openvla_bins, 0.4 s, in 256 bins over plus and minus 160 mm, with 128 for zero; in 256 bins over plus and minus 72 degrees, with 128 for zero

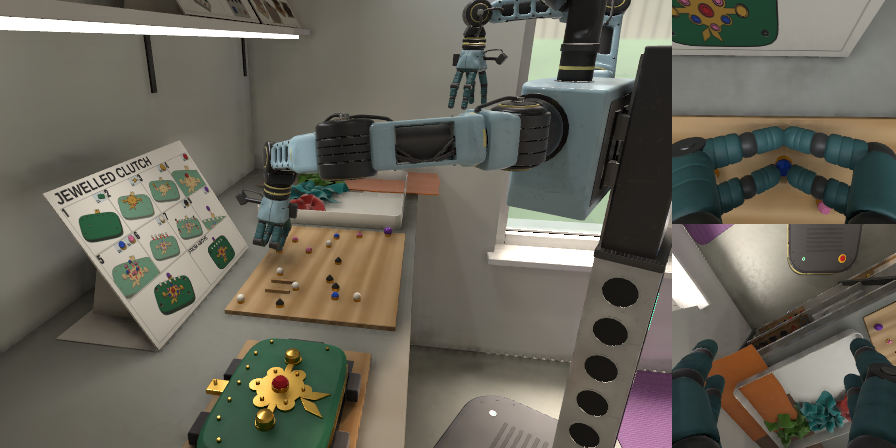R 362 -335 1274, 0 93 36, -62 28 -73, 112, tips 19 -66 131, 19 66 131, -19 66 131, -19 -66 131. L -149 60 1073, -14 91 38, 18 -35 92, 0, tips 19 6 108, 19 -7 108, -19 -10 110, -19 10 110. Base. Camera 476, 0 -93 -36

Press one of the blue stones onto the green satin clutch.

128 128 128 128 128 128 255 128 128 128 128 128 128 128 128 128 128 128 128 131 126 91 128 128 128 0 128 128 128 128 128 128 128 128 128 128 128 128 128 128 128
